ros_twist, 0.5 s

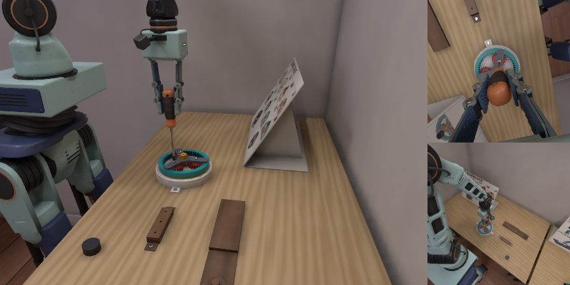R 344 27 221, 0 0 -100, -100 5 0, 31. Base. Camera 600 -701 466, -17 89 -42, 98 19 -1

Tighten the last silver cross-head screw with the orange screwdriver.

twist: {linear: {x: 0.009, y: 0.003, z: -0.001}, angular: {x: 0.01, y: 0.00, z: 2.08}}
gripper: {position: 0.020}
cmd_vel: {linear: {x: 0.000, y: 0.000}, angular: {z: 0.000}}
